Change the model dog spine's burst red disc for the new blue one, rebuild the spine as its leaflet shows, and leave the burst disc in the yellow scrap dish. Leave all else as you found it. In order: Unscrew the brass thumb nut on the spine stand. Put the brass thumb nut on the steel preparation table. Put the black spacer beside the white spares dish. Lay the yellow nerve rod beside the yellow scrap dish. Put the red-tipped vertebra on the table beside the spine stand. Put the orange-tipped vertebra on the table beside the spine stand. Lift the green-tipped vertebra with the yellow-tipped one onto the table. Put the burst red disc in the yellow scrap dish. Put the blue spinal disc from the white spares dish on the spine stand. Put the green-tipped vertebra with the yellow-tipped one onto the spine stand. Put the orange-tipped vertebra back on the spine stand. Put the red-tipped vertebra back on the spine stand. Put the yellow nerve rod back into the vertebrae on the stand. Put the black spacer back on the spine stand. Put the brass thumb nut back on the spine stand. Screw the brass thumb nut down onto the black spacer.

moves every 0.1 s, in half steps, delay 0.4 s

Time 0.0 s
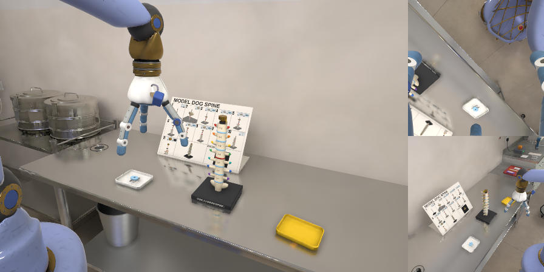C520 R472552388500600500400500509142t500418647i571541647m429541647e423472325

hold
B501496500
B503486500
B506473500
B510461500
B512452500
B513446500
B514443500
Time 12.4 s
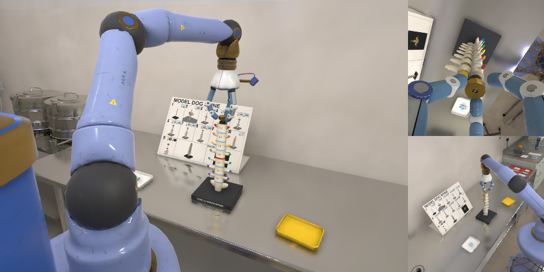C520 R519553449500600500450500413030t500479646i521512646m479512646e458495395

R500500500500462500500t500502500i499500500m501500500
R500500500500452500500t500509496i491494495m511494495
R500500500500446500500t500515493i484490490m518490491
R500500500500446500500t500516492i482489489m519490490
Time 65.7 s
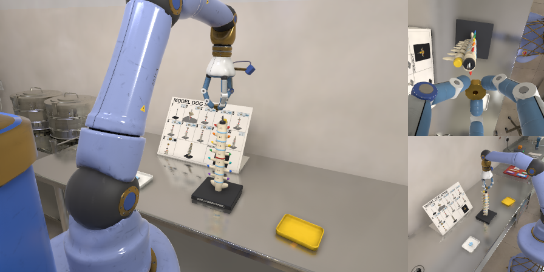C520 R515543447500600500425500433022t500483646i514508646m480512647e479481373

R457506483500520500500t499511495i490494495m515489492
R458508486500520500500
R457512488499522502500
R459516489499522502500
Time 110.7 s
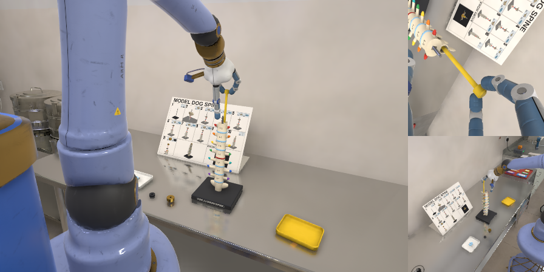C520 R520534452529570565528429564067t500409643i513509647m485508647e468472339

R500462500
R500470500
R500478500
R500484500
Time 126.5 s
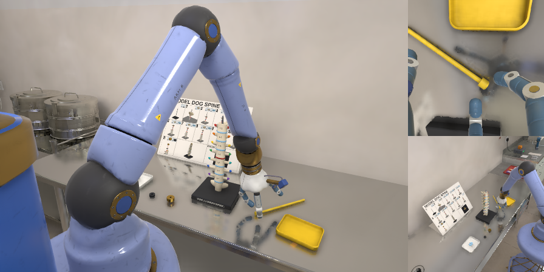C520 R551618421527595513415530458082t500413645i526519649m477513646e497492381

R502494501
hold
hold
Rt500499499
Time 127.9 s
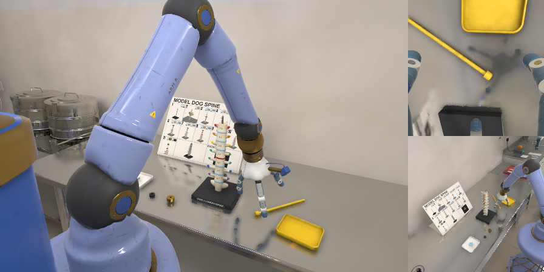C520 R551609421527595513415530458141t500417647i567538648m434538649e494488376

R500482500499512502500t500512500i490495500m510494500
R500472500499520502500t500509499i491495499m509495499
R500462500498526504500t500506499i491495499m509495499
R500452500498532504500t500504500i491495500m509494500
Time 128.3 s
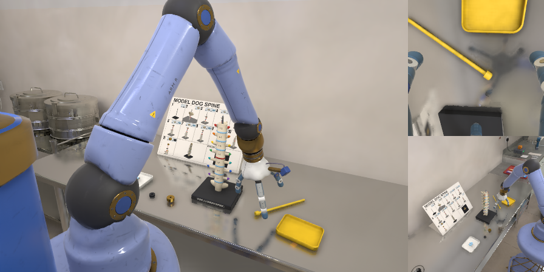C520 R551609421527595513414530458142t500422647i569540647m432540647e494488376

R500444500498538504500t500505500i490494500m510494500
R498432504498540506500t500506500i490494500m511494500
R498422506499538506500t500507500i490494500m510494500
R497416507499538506500t500508500i490494500m510494500
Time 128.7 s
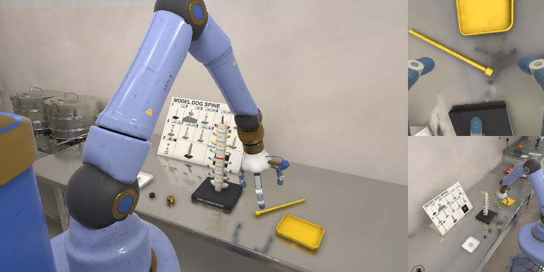C520 R551603420527596508408528472114t500435646i557533647m444532646e491486376

R496414509499540506500t500508500i490494500m510494500
R494414513500538504500t500508500i490494500m509495500
R493414512500538504500t500508500i496498500m504498500
R488414512499540506500t500510500i496498500m503498500
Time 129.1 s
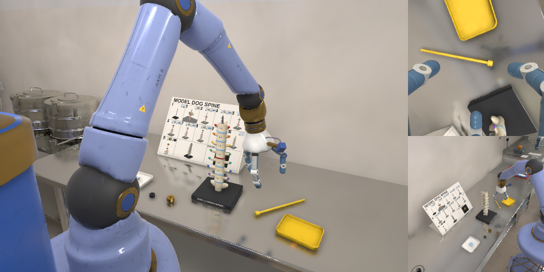C520 R551588421525597501403525499091t500442647i545526647m456525647e485483374

R485418513499540506500t500504500i499499500m501499500
R482424516500538504500t500509498i485491496m515491496
R481428518502538505500t500502500i498499500m501499500
R478434521502540505500t500504501
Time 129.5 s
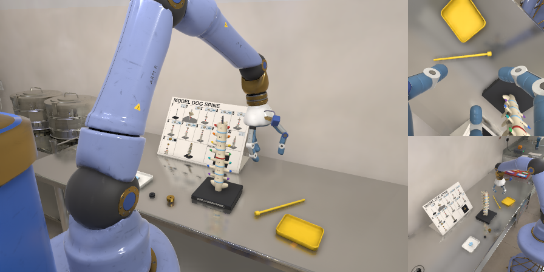C520 R549570422521598495406522526070t500453647i535520647m465520647e482481371

R477442523502540505500t500502501
R476446525502540505500
R474450526502538505500m499501500
R470458528503538503500
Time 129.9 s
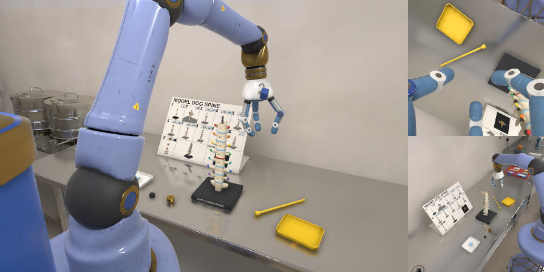C520 R545554425515598491416518552055t500460646i529516646m471516646e480480372

R469464530505538504500
R469472532505538504500
R466480533505540504500
R464488532504540502500
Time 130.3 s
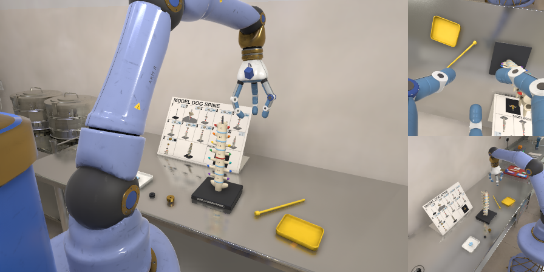C520 R540543430510599489434515573060t500462647i532519647m467519647e480482375

R468494530504538502500
R468500530506538502500
R469506530506538502500
R470514528506538502500
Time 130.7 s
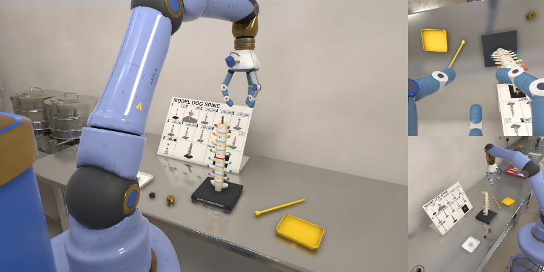C520 R532538437505599490457511590060t500462647i532519647m467519647e480484379

R474522526506538502500
R476526520506538501500
R479528517506538501500
R485528513504538500500
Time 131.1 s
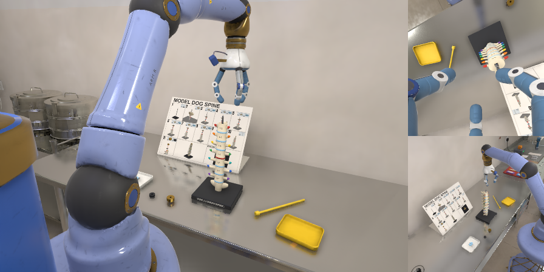C520 R525538443501600493483507598060t500462647i532519647m467519647e478485382

R492528509504538500500
R496526505505536498500
R497522503505530498500
R497518501504524500500
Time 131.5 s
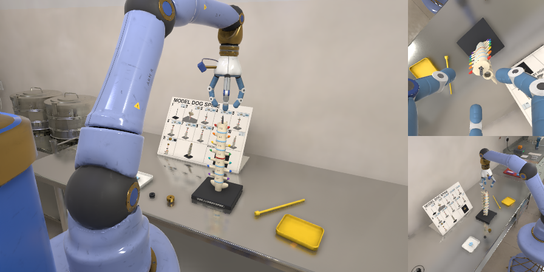C520 R520544447499600497511504599060t500462647i532519647m467519647e476485383

R500512500503516499500
R500506500501508498500
hold
hold
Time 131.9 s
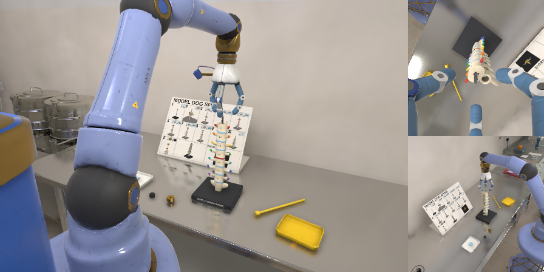C520 R519549448500600500535500594060t500462647i532519647m467519647e474485382

hold
R501504498
R501510498
R500518500
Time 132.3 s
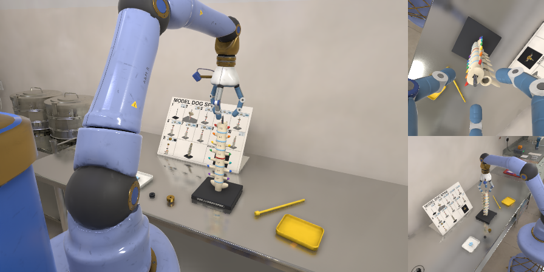C520 R519550448500600500540500592060t500462647i532519647m467519647e473485382

R500524500
R500528500
R500528500
R500528500
R501526498
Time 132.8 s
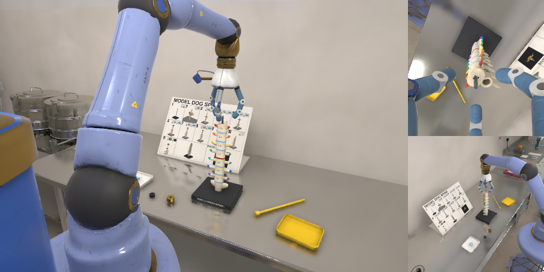C520 R519552448500600500540500592060t500462647i532519647m467519647e473485382

R499522497
R498514499
R500506500
hold
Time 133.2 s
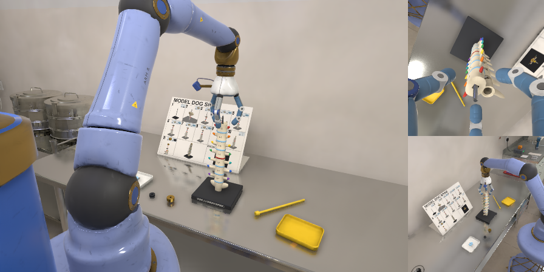C520 R519558448500600500540500592060t500462647i532519647m467519647e473485383

hold
hold
Rt500503500i497498500m502499500
R500500500t500505500i495497500m504498500
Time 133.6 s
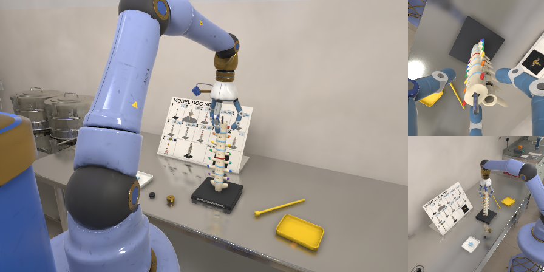C520 R518562448500600500540500592060t500462647i532519647m467519647e473485383

Rt500505500
Rt500505500i495497500m504498500
Rt500505500i495497500m504498500
Rt500505500i495497500m504498500
Rt500505500i495497500m504498500
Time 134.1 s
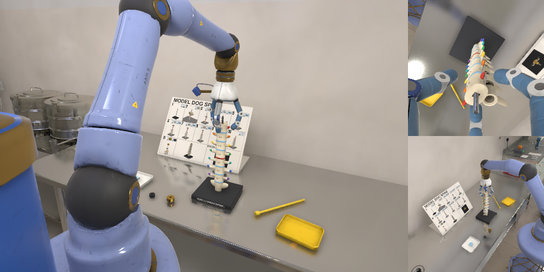C520 R519562448500600500540500592053t500466647i529517647m469518647e473485383

Rt500505500i495497500m504497500
Rt500505500i495497500m504497500
Rt500505500i495497500m504497500
Rt500505500i495497500m504498500
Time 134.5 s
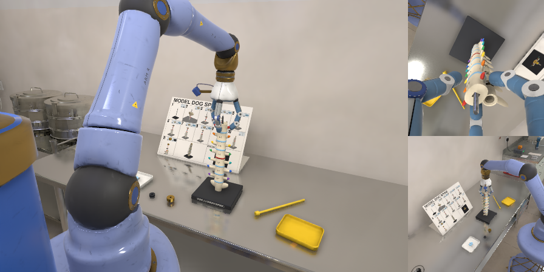C520 R519562448500600500540500592041t500472647i523513647m474515646e473485383

Rt500505500i500500499m504498500
Rt500505500i500500499m504498500
Rt500501500i498499499m501500500
Rt500504498i491495497m505497497
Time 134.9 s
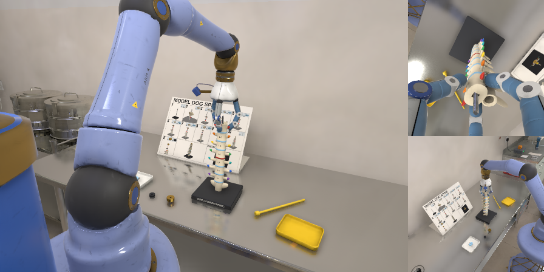C520 R518562448500600500540500592029t500478647i519511647m479512647e473485383

Rt500507496i486492494m510494495
hold
Ri488493495
Rt500507497
hold
Ri488493494m510494495
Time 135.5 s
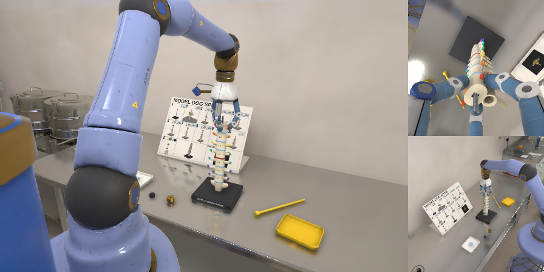C520 R518562448500600500540500592024t500482646i517510647m481511646e473485383

Rt500508497m511494495
R500496500i487492494
R500492500t500508496
R501486498t500509496
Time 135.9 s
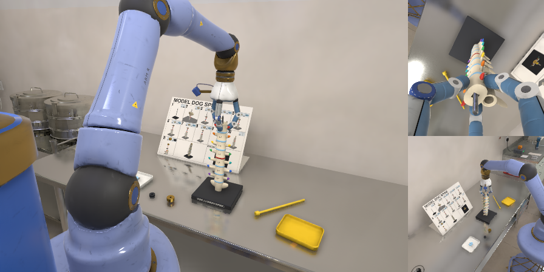C520 R518562448500600500540500592024t500482646i517510647m481511646e473485383

R501482498i486492493m512494495
R500476500
R500472500
R500472500m512493494
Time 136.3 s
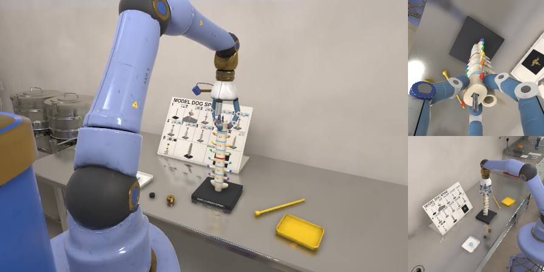C520 R518561448500600500540500592024t500482646i517510647m481511646e473485383

R500474500m513493494
R498476499t500510496e496500500
R498476499
R498474499
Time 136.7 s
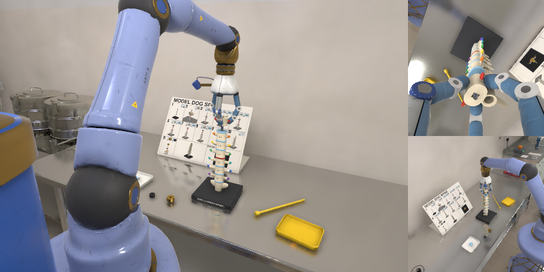C520 R518556448500600500540500592024t500482646i517510647m481511646e473485382

R500474500
R500476500i485491492
R500480500
R500484500
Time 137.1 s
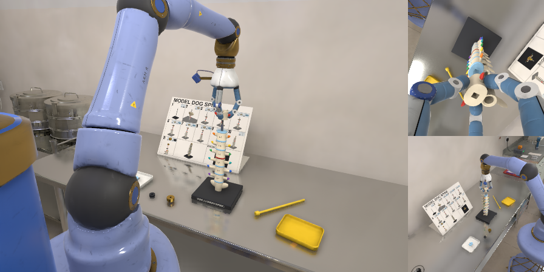C520 R518551448500600500540500592024t500482646i517510647m481511646e472485382

R500490500
hold
hold
hold
